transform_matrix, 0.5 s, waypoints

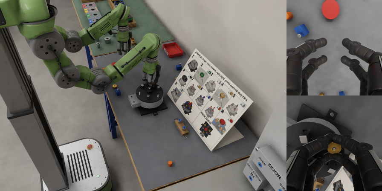R 534 -102 98, 1 0 -100, 87 50 0, 0, tips 19 -6 147, 18 1 145, -18 0 145, -18 -7 145. L 482 195 119, 0 0 -100, 55 83 0, 25, tips 19 21 147, 18 -20 146, -18 -21 147, -18 21 146. Base. Camera 135 -1057 1012, 25 67 -70, 94 -35 -1
right matrix: -0.501 0.865 0.006 0.534 0.865 0.501 -0.001 -0.102 -0.004 0.004 -1.000 0.098; gripper: 0.000; thumb: 0.019 -0.006 0.147; index: 0.018 0.001 0.145; middle: -0.018 0.000 0.145; ring: -0.018 -0.007 0.145
left matrix: -0.833 0.553 0.004 0.482 0.553 0.833 0.000 0.195 -0.003 0.003 -1.000 0.119; gripper: 0.025; thumb: 0.019 0.021 0.147; index: 0.018 -0.020 0.146; middle: -0.018 -0.021 0.147; ring: -0.018 0.021 0.146
base: 0.000 0.000 0.000

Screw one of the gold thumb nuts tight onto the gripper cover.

right matrix: 0.502 0.865 -0.002 0.532 0.865 -0.502 0.000 -0.101 -0.001 -0.002 -1.000 0.096; thumb: 0.019 0.010 0.139; index: 0.018 -0.015 0.136; middle: -0.018 -0.016 0.136; ring: -0.018 0.011 0.136
left matrix: -0.833 0.553 0.004 0.481 0.553 0.833 0.000 0.195 -0.003 0.002 -1.000 0.119; index: 0.018 -0.021 0.146; middle: -0.018 -0.021 0.146
